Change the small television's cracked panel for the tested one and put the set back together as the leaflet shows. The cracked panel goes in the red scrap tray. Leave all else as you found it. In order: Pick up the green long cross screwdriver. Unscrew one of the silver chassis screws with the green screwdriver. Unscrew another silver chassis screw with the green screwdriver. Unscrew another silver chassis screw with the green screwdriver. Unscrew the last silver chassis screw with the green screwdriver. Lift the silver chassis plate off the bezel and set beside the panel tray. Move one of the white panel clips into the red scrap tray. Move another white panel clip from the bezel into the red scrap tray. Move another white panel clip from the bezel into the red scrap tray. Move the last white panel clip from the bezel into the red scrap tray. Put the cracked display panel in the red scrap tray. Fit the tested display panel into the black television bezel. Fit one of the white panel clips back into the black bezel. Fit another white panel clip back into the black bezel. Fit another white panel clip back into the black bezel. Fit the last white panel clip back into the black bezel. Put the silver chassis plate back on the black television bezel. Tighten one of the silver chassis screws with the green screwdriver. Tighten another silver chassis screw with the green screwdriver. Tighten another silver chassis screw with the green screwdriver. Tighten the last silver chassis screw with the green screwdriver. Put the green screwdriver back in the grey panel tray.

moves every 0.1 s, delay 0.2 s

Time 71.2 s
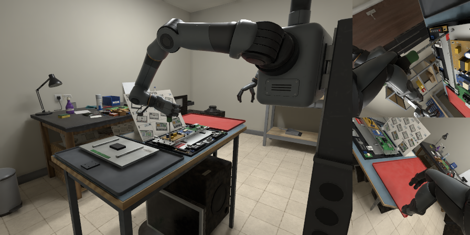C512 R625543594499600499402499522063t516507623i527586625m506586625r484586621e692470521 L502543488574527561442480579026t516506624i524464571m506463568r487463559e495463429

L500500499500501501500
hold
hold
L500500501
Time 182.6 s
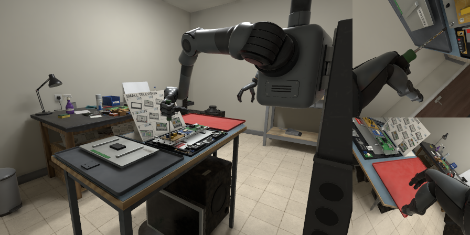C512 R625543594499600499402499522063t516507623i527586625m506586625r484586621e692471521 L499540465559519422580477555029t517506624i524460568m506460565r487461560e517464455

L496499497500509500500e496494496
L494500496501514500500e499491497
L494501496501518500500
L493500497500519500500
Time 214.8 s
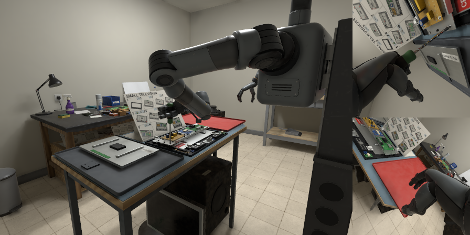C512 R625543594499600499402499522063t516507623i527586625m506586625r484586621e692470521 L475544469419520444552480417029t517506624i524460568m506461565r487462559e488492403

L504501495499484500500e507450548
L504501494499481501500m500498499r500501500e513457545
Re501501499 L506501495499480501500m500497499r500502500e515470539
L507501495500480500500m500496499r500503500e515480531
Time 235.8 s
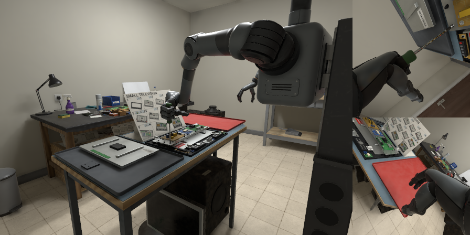C512 R625543594499600499402499522063t516507623i527586625m506586625r484586621e692470521 L499544464557518420582483554030t517506623i524460568m506460565r487460560e520468457

hold
hold
hold
L499499500
L499497500
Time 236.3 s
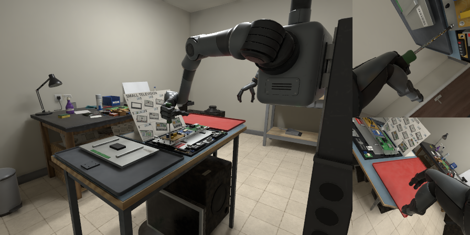C512 R625543594499600499402499522063t516507623i527586625m506586625r484586621e692469521 L499544465560518422580483557030t517506623i524460568m506460565r487460560e522469459

L500496500500501500500
L499496500500504500500
L498496499501507500500
L496497497501512500500e496488496
L493498496500516500500e491488492
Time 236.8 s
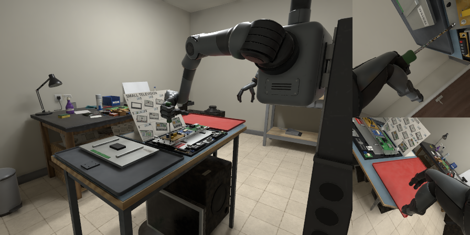C512 R625543594499600499402499522063t516507623i527586625m506586625r484586621e692469521 L499543465558517420582483555030t517506623i524460568m506460565r487460560e522468459

L492499496500519500500e489488491
L492499497500519500500e494487493
L492500497501519500500
L492499498501519500500
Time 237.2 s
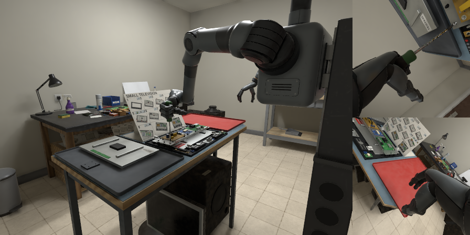C512 R625543594499600499402499522063t516507623i527586625m506586625r484586621e692469521 L495542463538517409592483536030t517506623i524460568m506460565r487460560e519463456

L492498500500519501500
L492500500500519501500
L492501500500519500500
L492500501500519499500
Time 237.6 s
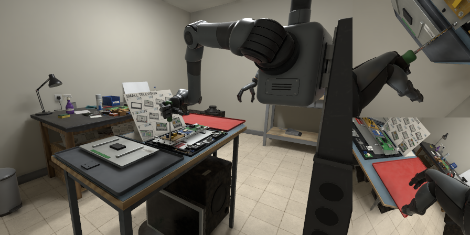C512 R625543594499600499402499522063t516507623i527586625m506586625r484586621e692470521 L491541462511517402598483508030t517506623i524460568m506460565r487460560e520457455

L492500502501519500500
L492500501501518500500e501488496
L493499502500518500500e495490492
L493500503500519500500e490493489
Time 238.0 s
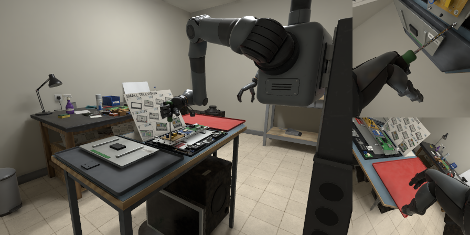C512 R625543594499600499402499522063t516507623i527586625m506586625r484586621e692470521 L486542462482517403596483479030t517506623i524460568m506460565r487460560e522452455

L492500503501519500500e489494488
L492501503501519500500e487495488
L493501504500519500500e483498486
L494501505500519500500e482500485
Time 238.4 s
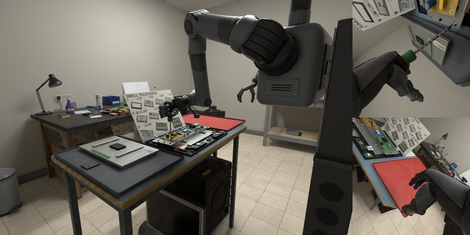C512 R625543594499600499402499522063t516507623i527586625m506586625r484586621e692470521 L481542464456518412587483453030t517506623i524460568m506460565r487460560e519448451

L494500506500519500500e485499485
L495499505500519500500e484499483
L495500505500519500500e481501480
L495500506500519500500e480503478
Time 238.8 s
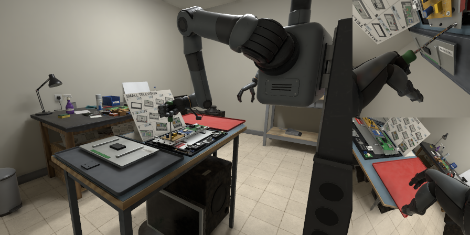C512 R625543594499600499402499522063t516507623i527586625m506586625r484586621e692470521 L477542467433518428570483430030t517506623i524460568m506460565r487460560e512448445

L494500506500519500500e480504477
L494499506500519500500e482503476
L496500506500519500500e481505473
L497500507500519500500e479510469
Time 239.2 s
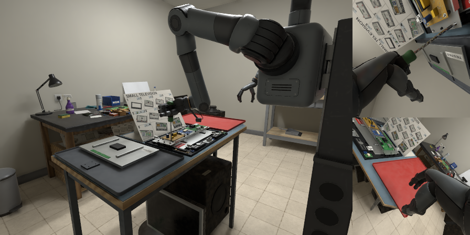C512 R625543594499600499402499522063t516507623i527586625m506586625r484586621e692470521 L475542470415518450547482413030t517506623i524460568m506460565r487460560e504449436

L498500507500519500500e480511466
L498500507501519500500e483510465
L498500507500519500500e486509466
L498499507500518500500e489506469
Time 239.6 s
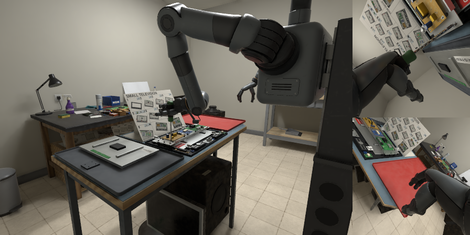C512 R625543594499600499402499522063t516507623i527586625m506586625r484586621e692470521 L473542475404518476520482404030t517506623i524460568m506460565r487460560e496452423

L499499505500511500500e494504480
L499500502500504500500
hold
hold
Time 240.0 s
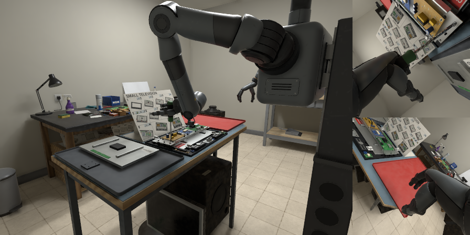C512 R625543594499600499402499522063t516507623i527586625m506586625r484586621e692470521 L473542478402518499498483402030t517506623i524460568m506460565r487460560e491455411

hold
hold
L499500499
hold
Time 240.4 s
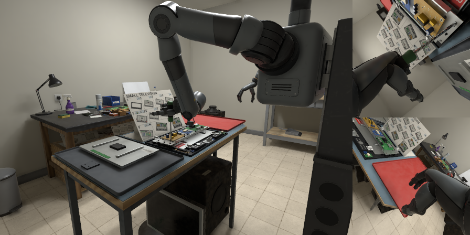C512 R625543594499600499402499522063t516507623i527586625m506586625r484586621e692470521 L473542479402518500497483402030t517506623i524460568m506461565r487460560e491455411

hold
hold
L500499503500508500500e497501487
L500499507500516500500e495502474
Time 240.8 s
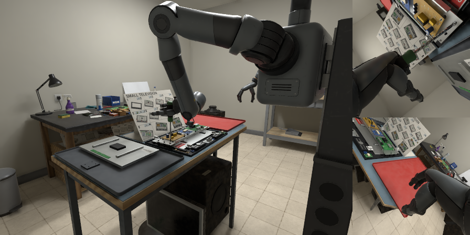C512 R625543594499600499402499522063t516507623i527586625m506586625r484586621e692470521 L472542479402518500497483402030t517506623i524460568m506461565r487460560e491455411

L500500507500519500500e496503469
L501499506500520500500e497505466
L503499506500520499500e497507465
L503500507500519499500e498509467
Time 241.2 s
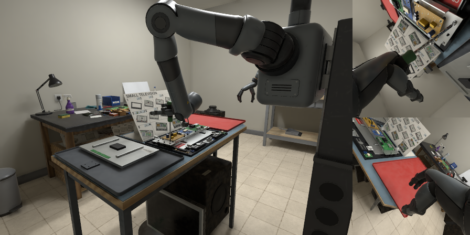C512 R625543594499600499402499522063t516507623i527586625m506586625r484586621e692470521 L473542482404517522475483405030t517506623i524460568m506461565r487460560e490456402

L504500507500520500500e500510469
L505500507500520500500e502510472
L505499507500520500500e502508476
L506499507500520500500m500499500r500504499e502507480
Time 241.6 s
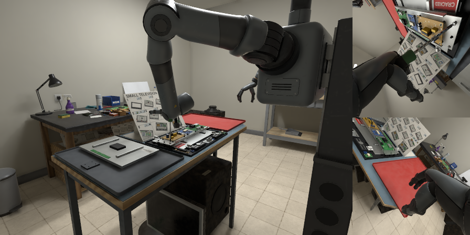C512 R625543594499600499402499522063t516507623i527586625m506586625r484586621e692470521 L475541487414517548449483416030t517506623i524460568m506461565r487460560e489460389

L506499506500520500500m500498500r500505498e502505486
L506501505499519499500m500497500r500506497e501501494
L505501505499519500500m500496498r500505497e500494504
L506500505499519500500m500497497r500502498
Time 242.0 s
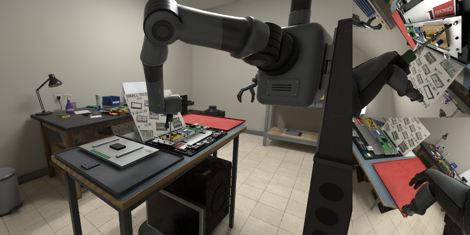C512 R625543594499600499402499522063t516507623i527586625m506586625r484586621e692470521 L478541490432517571427483434030t517506623i524460568m506460566r487464559e490463380

L507500505499520499500m500498495r500498500e500490514
L507500504499519499500e499492515
L507501503499519500500
L507500503500519500500m500501498r500496502
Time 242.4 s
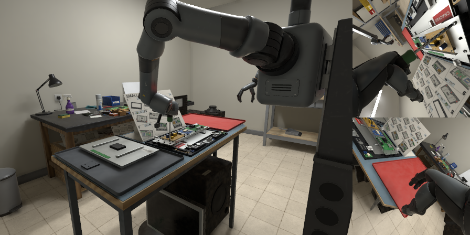C512 R625543594499600499402499522063t516507623i527586625m506586625r484586621e692470521 L482542493455517588411483458031t517506623i524460568m506459566r487466558e490460384

L507500502499519500500m500502497r500494503
L507499501499519500500m500503497
L508499501500519500500m500502495r500495502
L508500500500519500500m500501495r500498500
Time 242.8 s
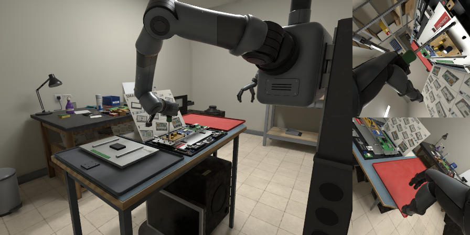C512 R625543594499600499402499522063t516507623i527586625m506586625r484586621e692470521 L486541494482518597403483485030t517506623i524460568m506460566r487461560e489458392

L508500500500519500500m500499494r500501497
L508500499500518500500
L508501498500518500500
L508501498500519500500
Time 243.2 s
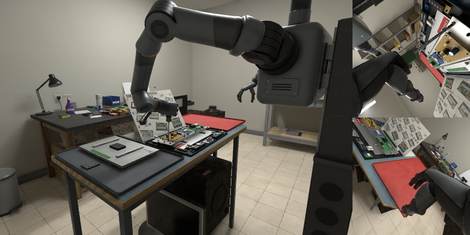C512 R625543594499600499402499522063t516507623i527586625m506586625r484586621e692470521 L491541495510518598402483514029t517506623i524460568m506461565r487460561e489458401

L508501498500519500500e503507526
L507500497500518500500
L507500497500519500500
L507501496500519500500
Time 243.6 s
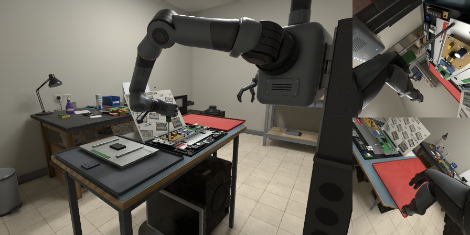C512 R625543594499600499402499522063t516507623i527586625m506586625r484586621e692470521 L495542493538518591410483541029t517506623i524460568m506461565r487460560e490461411

L507501495500519500500
L507500495500518500500
L506499495500517500500
L505499495500516500500
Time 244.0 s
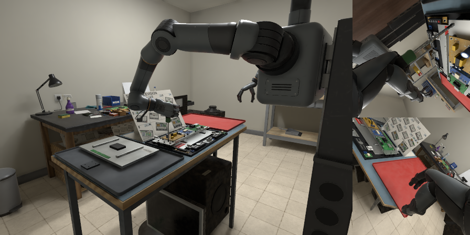C512 R625543594499600499402499522063t516507623i527586625m506586625r484586621e692470521 L499542491562517576426483565029t517506623i524460568m506461565r487460560e491466420

L504500496500513501500
L502500497500509501500
L501500498
hold
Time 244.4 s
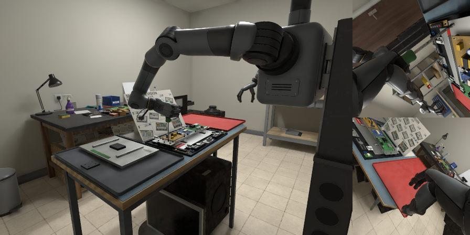C512 R625543594499600499402499522063t516507623i527586625m506586625r484586621e692470521 L502542488577518561441482579029t517506623i524460568m506461565r487460560e494469428

hold
hold
Lt502486500m500497500r500504500
Lt502485501m500496501r500505499
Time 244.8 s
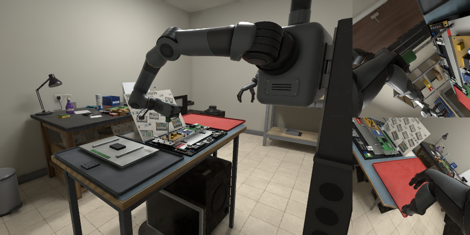C512 R625543594499600499402499522063t516507623i527586625m506586625r484586621e692470521 L502542488578518560443482580029t517506623i524460568m506461565r487460560e495470429

Lt501488500m500495500r500505498
Lt499497500i500499498r500503498
Lt498500500m500498497r500500498
Lt498502500m500500495r500496499
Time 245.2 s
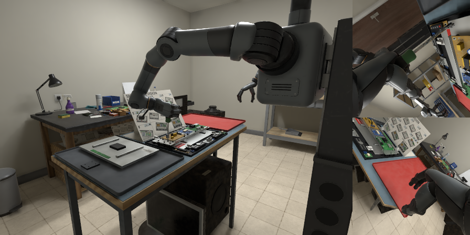C512 R625543594499600499402499522063t516507623i527586625m506586625r484586621e692470521 L502542488578518560443482580019t518494624i524459568m506458567r487465559e495470429

Lt499502499m500501493r500495502
hold
Lt500499499m500502498r500499501
Lt501495499
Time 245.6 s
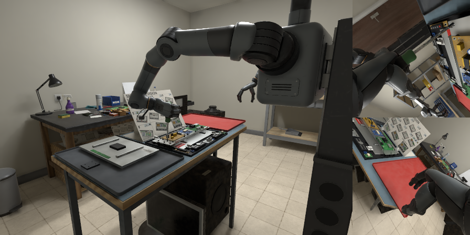C512 R625543594499600499402499522063t516507623i527586625m506586625r484586621e692470521 L502542488578518560443482580021t517496623i525459567m506459565r487463559e495470429

Lt501493499m500502498r500501499
Lt501493499r500500498
Lm500500496r500500497
Lt500498499r500499497
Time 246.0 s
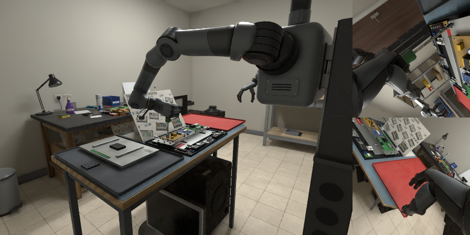C512 R625543594499600499402499522063t516507623i527586625m506586625r484586621e692470521 L502542488578518560443482580015t517492622i525459567m506460566r487463560e495470429

hold
hold
hold
Lt500497499m500499499r500500502
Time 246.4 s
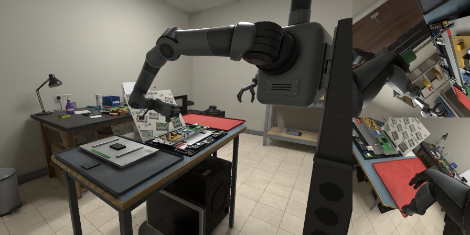C512 R625543594499600499402499522063t516507623i527586625m506586625r484586621e692470521 L502542488578518560443482580013t518489621i525459567m506460565r487463558e495470429

Lt501494498m500498498r500499503
Lt501493497r500499503
Lt501494497m500498496
Lr500499499
Lt500498498m500499494r500500497
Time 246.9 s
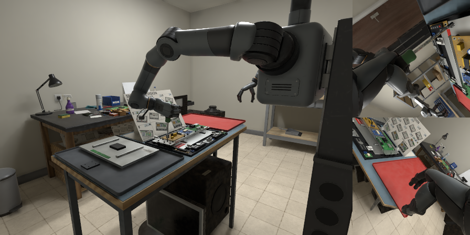C512 R625543594499600499402499522063t516507623i527586625m506586625r484586621e692470521 L502542488578518560443482580007t519483619i525459567m506459566r487462561e495470429

hold
hold
Lt500498499m500501499r500501499
Lt501496497
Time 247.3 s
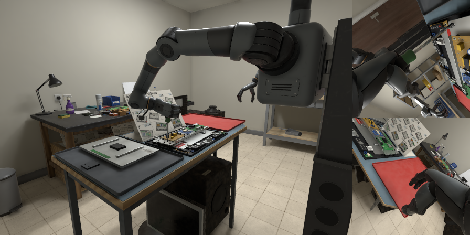C512 R625543594499600499402499522063t516507623i527586625m506586625r484586621e692470521 L502542488578518560443482580004t519480616i525459567m506459565r487462560e495470429

Lt501495496
Lt501495496
Lt500497497m500499497
Lt500498497m500498496r500499499
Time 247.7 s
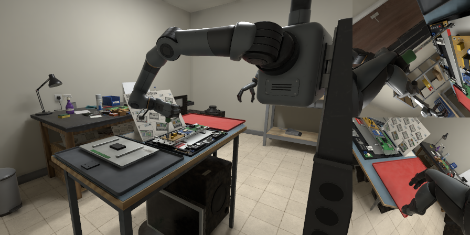C512 R625543594499600499402499522063t516507623i527586625m506586625r484586621e692470521 L502542488578518560443482580000t520475613i525459567m506460566r487463560e495470429

hold
hold
Lt500499498m500500499
Lt501497497m500500498
Lt501496495
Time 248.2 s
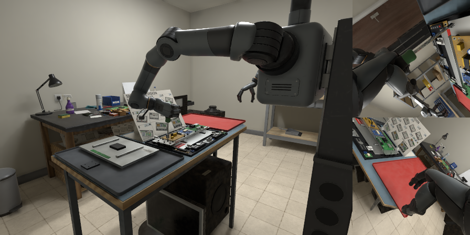C512 R625543594499600499402499522063t516507623i527586625m506586625r484586621e692470521 L502542488578518560443482580000t520473609i525459567m506460566r487462559e495470429

Lt501496495m500500496
hold
Lt500498496m500499494r500501500
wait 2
Lt500499498m500499499r500499499
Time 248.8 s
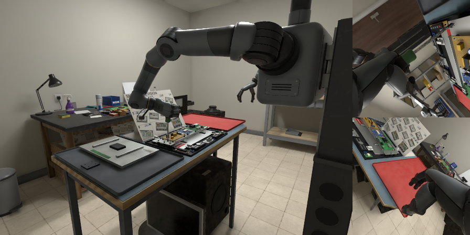C512 R625543594499600499402499522063t516507623i527586625m506586625r484586621e692470521 L502542488578518560443482580000t522468603i525459567m506460565r487462560e495470429

Lt500498496
Lt501497495m500498500r500498499
Lt501497494m500498498
Lt501498495m500498497
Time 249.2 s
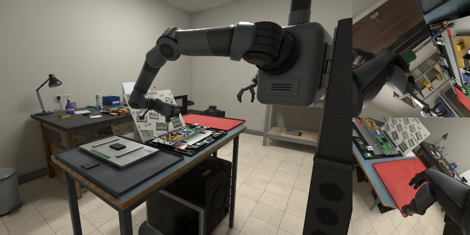C512 R625543594499600499402499522063t516507623i527586625m506586625r484586621e692470521 L502542488578518560443482580000t522467600i525459567m506460566r487463560e495470429

Lm500499495
hold
hold
Lm500501499r500501500
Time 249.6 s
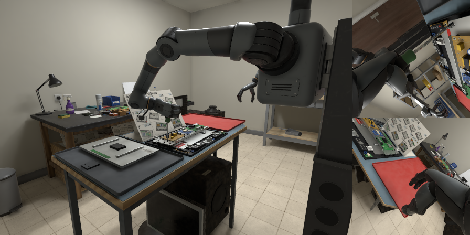C512 R625543594499600499402499522063t516507623i527586625m506586625r484586621e692470521 L502542488578518560443482580000t522465595i525459567m506459566r487462560e495470429

Lr500502500
Lm500502498r500503499
Lm500501497
Lm500500496r500501498
Lm500499495r500498498
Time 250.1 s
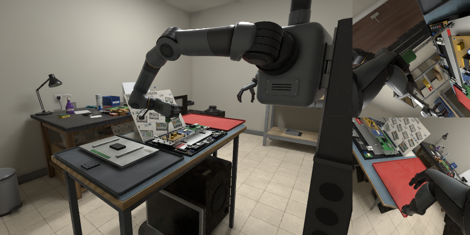C512 R625543594499600499402499522063t516507623i527586625m506586625r484586621e692470521 L502542488578518560443482580000t522465594i525459567m506460566r487463560e495470429

hold
hold
Lm500499500r500499501
Lm500498500r500498502
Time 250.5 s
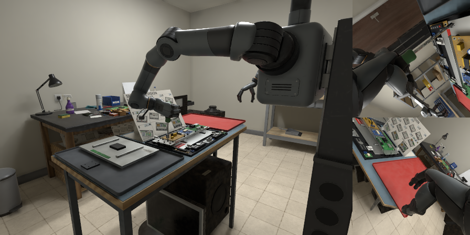C512 R625543594499600499402499522063t516507623i527586625m506586625r484586621e692470521 L502542488578518560443482580000t522465594i525459567m506460565r487463559e495470429

Lm500498499r500498502
hold
Lm500499496r500499500
Lm500499495r500500498
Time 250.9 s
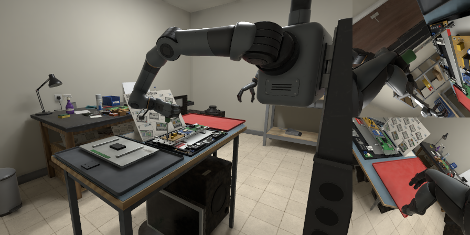C512 R625543594499600499402499522063t516507623i527586625m506586625r484586621e692470521 L502542488578518560443482580000t522465594i525459567m506459566r487462560e495470429

hold
hold
Lm500501499r500502499
Lm500501498
L501500500r500502498
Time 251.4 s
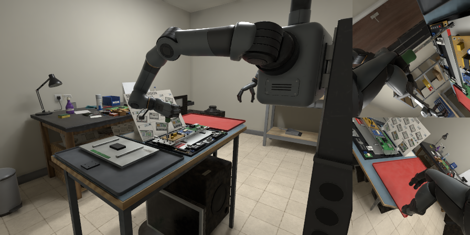C512 R625543594499600499402499522063t516507623i527586625m506586625r484586621e692470521 L502542488578518560443482580000t523465594i525459567m506459565r487462560e495470429

L501500501499499499500m500500497
L502500501m500500496r500500498
L503500501500498499500m500499495r500498499
L502500501500498498500
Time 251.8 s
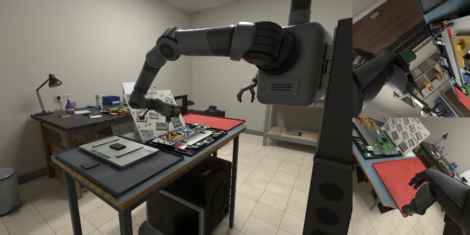C512 R625543594499600499402499522063t516507623i527586625m506586625r484586621e692470521 L502542488578517560442483580000t523465594i525459567m506460566r487464559e495470429

L502500502499498498500
L502500502499498499500m500499500r500500501
L502500502500498499500
Lr500499501
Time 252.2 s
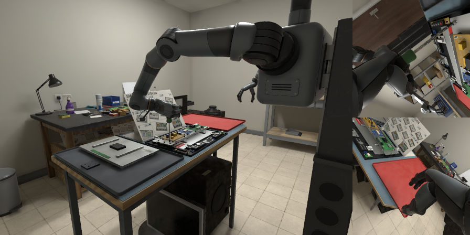C512 R625543594499600499402499522063t516507623i527586625m506586625r484586621e692470521 L503542489577516562440485578000t523465594i525459567m506460565r487463559e494471429

Lm500499498
Lm500499496
Lm500499495r500499499
hold
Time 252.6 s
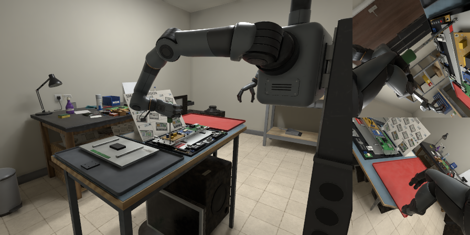C512 R625543594499600499402499522063t516507623i527586625m506586625r484586621e692470521 L504542490576515564438486577000t523465594i525459567m506459566r487462560e494471429

hold
L500501500m500500499r500501499
L501502499500500499500r500502498
L501503499m500501498
L500503499m500500497r500502498
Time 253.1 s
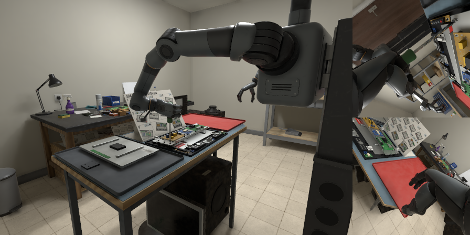C512 R625543594499600499402499522063t516507623i527586625m506586625r484586621e692470521 L504543490576515564438486577000t523465594i525459567m506459565r487462560e494471429

L501504499m500500496r500500498
L501505499m500499495
hold
hold
